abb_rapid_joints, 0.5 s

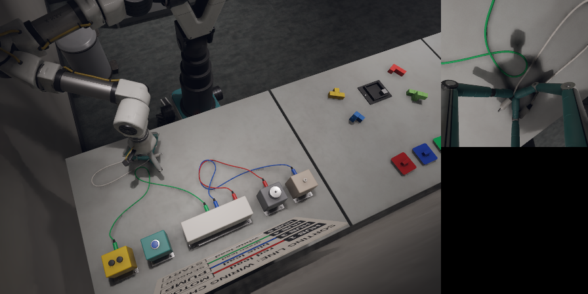R joints 69 85 -83 140 74 -80 -135, 383 -351 -22, 0 0 -100, -98 -20 0, 2, tips 0 -9 166, 5 4 166, -4 5 165. Torso joints 280. Base. Camera 815 -343 910, -36 23 -90, 45 89 5
MoveAbsJ [69.3,85.2,-82.9,140.4,73.5,-79.8,-134.8], vmax, fine, tool0;
g_MoveTo 1.5;
Set_thumb [0.0,-9.1,165.6];
Set_index [4.9,3.7,165.6];
Set_middle [-4.1,4.8,165.2];
Set_torso [280.3];
Set_base [0.0,0.0,0.0];

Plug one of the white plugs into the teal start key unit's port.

MoveAbsJ [72.7,84.7,-78.9,138.8,78.9,-83.8,-128.0], vmax, fine, tool0;
g_MoveTo 0.0;
Set_thumb [0.0,-1.7,161.9];
Set_index [-2.3,-1.4,161.6];
Set_middle [2.1,-1.3,161.3];
Set_base [0.2,0.0,0.0];
